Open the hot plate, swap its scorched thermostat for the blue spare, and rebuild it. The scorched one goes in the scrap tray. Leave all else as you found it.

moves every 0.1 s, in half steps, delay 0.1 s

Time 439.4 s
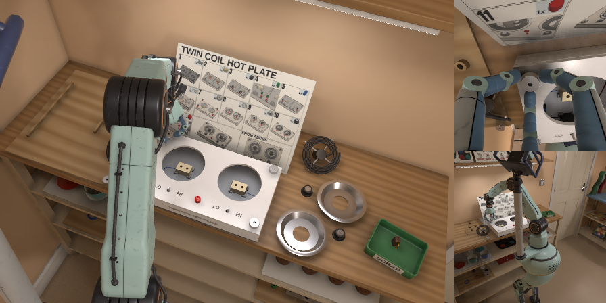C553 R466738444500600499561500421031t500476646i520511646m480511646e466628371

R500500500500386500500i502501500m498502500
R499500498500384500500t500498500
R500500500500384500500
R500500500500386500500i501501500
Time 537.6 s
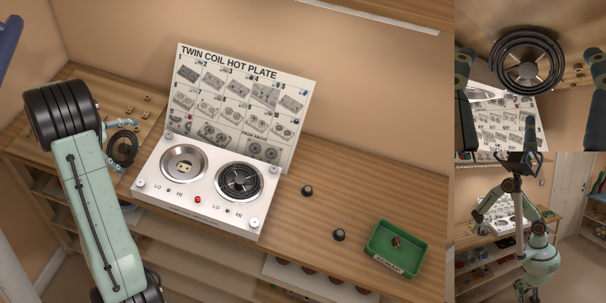C553 R428738433543582537475471592142t500417646i571541646m428541646e438623361

R513532508500498500500
R509518506
R504506502
hold
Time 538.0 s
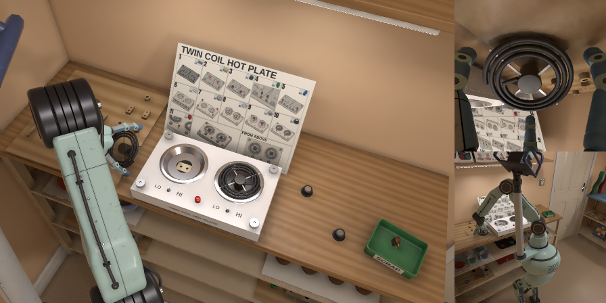C553 R431744434543582538474471592142t500417646i571541646m428541646e437627365

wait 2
Rt500513501i488493501m511494501
Rt500514501
Rt500512500i489494500m510494500
Rt500507499i491495499m508495499
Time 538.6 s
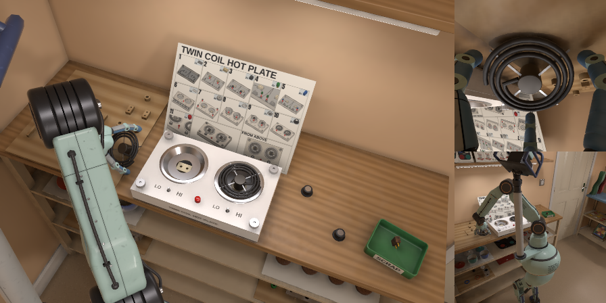C553 R431744434543582538474471592130t500427647i562536647m437537648e437627365

Rt500495500i499499500m499500500
Rt500505503i488493503m510494503
Rt500516504i476486503m522487503
Rt500524503i468481500m532482501
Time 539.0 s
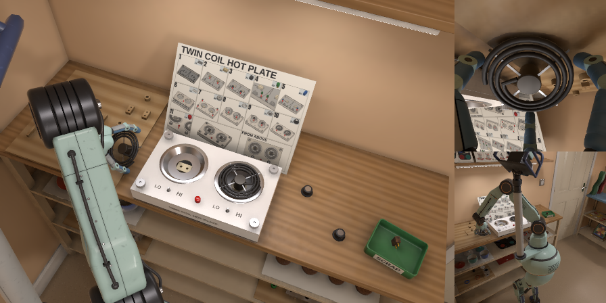C553 R431744434543582538474471592126t500427647i560534646m439535647e437627365

hold
R500498500
hold
R500496500m529482500
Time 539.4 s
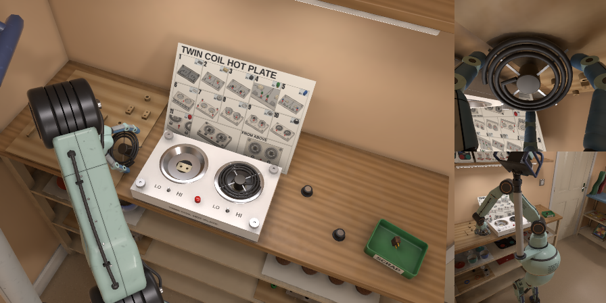C553 R431744434543582538474471592122t500429648i558533647m442534648e437627365

R500490500t500523502
R500484500
R500474500
R499458498i469484499m528481500
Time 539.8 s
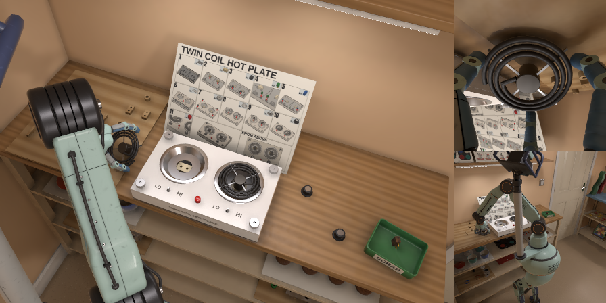C553 R431742434543582538474471592122t500428648i558533647m442534648e438626364

R499454498
R500462500
R500478500
R500490500
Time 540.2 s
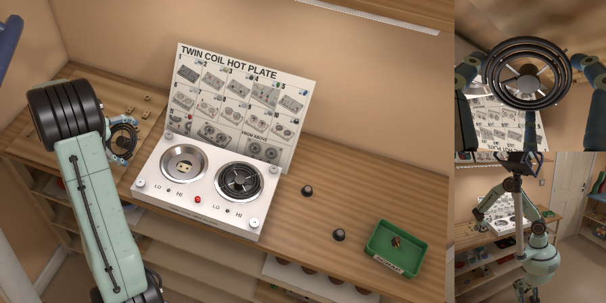C553 R431734434543582538474471592122t500428648i558533647m441534648e440622360

hold
hold
Ri470483500m528480500
R510494497496496501500
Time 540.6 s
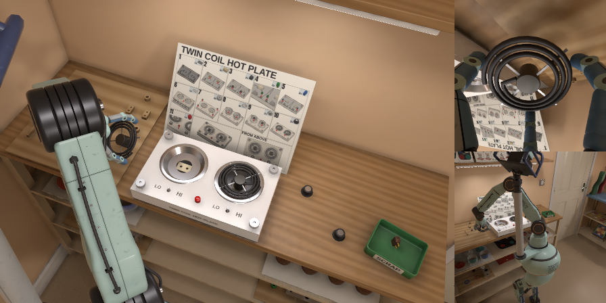C553 R431733434543582538474471592122t500428648i557533647m441534648e441621359

R530482493491492504500
R560470484480486510500
R593460475467476516500
R613458472461470521500
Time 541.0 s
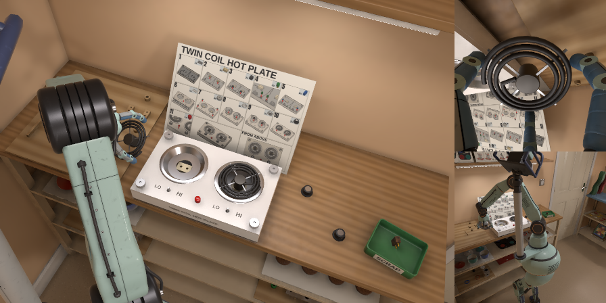C553 R440728432536588531467481593121t500428648i557533648m441533648e447617355

R622468471460466524500i472483499
R622484471463464527500
R618500472466466527500
R597520477474472522500
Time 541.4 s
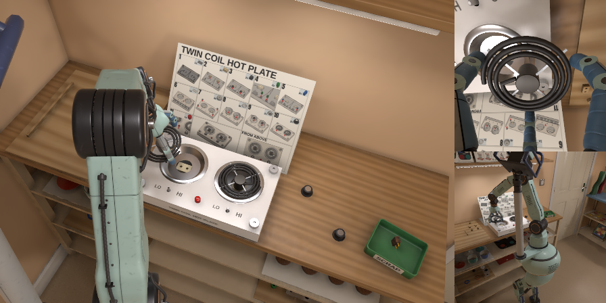C553 R466723425512599510447498585121t500428648i557533648m441533648e463612347

R564538486483480515500
R531542492490488507500
R510534497
R502522499
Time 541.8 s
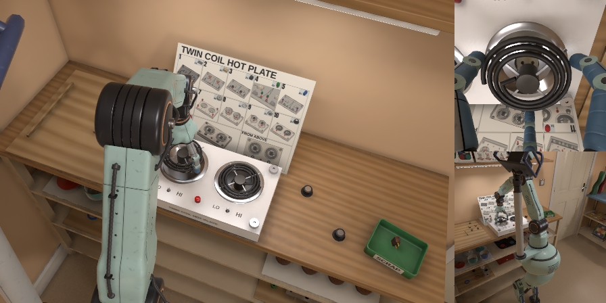C553 R477731422501600500436501577121t500428648i557533648m441533648e470615352

hold
hold
hold
R500506500
R502512499
